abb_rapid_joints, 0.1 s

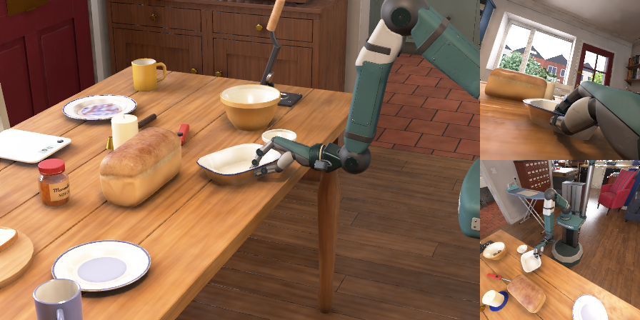R joints -4 43 128 -74 30, 636 71 32, 71 36 -61, 70 -35 61, 0, tips 17 40 123, 21 53 125, 6 49 124. Torso joints 480. Camera -53 1678 813, 38 -83 -40, -91 -41 -1
MoveAbsJ [-4.1,43.0,128.2,-74.5,30.4], vmax, fine, tool0;
g_MoveTo 0.0;
Set_thumb [17.3,40.0,123.2];
Set_index [21.2,52.6,125.0];
Set_middle [5.7,49.5,124.2];
Set_torso [480.0];

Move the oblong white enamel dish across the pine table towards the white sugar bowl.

MoveAbsJ [-4.1,43.0,128.2,-74.6,30.4], vmax, fine, tool0;
Set_thumb [17.3,39.0,123.2];
Set_index [21.2,53.6,125.0];
Set_middle [5.7,50.5,124.2];
